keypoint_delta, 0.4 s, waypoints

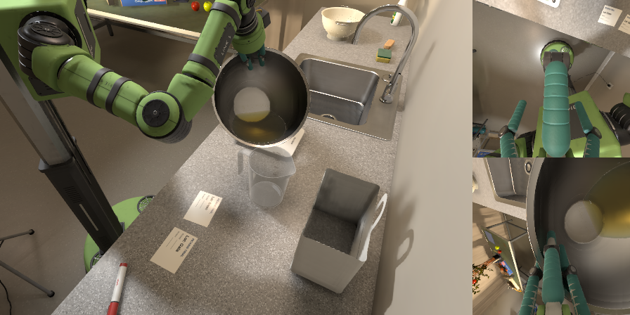R 53 360 723, 23 84 48, 22 44 -87, 24. L -186 224 806, 0 100 0, 31 0 -95, 102. Camera 673, 0 71 70, 100 0 0

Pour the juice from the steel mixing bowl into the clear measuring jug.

R498497502507513474497491516 L499500500500500500500500500
